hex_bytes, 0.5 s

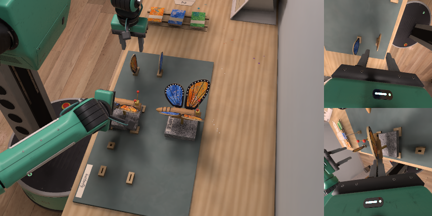R -165 881 676, 12 71 70, -16 71 -69, 2. L -114 868 922, 1 100 6, -98 0 19, 50. Camera 1015, -1 80 60, 100 1 0

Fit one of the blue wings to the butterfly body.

7FF80B826800800800FFF8008008008008008008A8
